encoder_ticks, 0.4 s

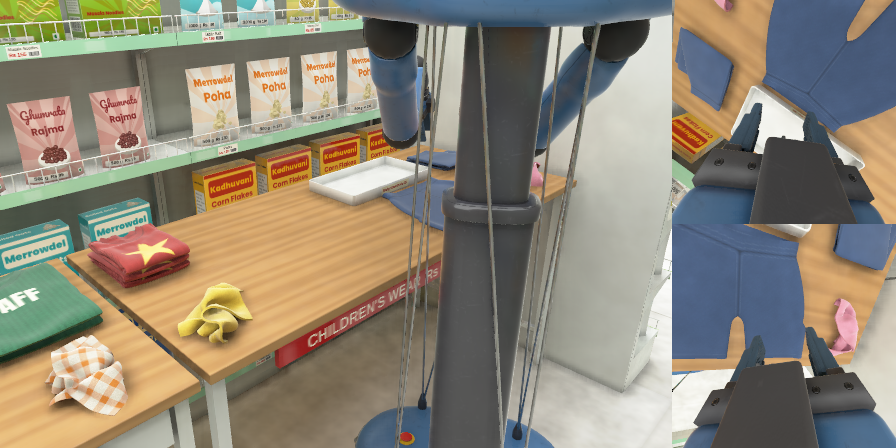R joints -25 36 83 -6 -101 -55, 641 16 1001, 32 3 -95, 93 -22 30, 60. L joints -1 36 83 10 -104 -99, 676 165 1003, 26 -17 -95, -93 22 -29, 60. Torso joints 700. Base. Camera -1133 82 1454, 90 19 -40, 20 -98 -1
1769,2457,2992,1981,898,1421,60,2032,2460,2993,2159,867,921,60,700,0,0,2048

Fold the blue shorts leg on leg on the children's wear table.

1762,2444,3009,1980,886,1436,60,2035,2454,2996,2156,863,907,60,700,0,0,2048
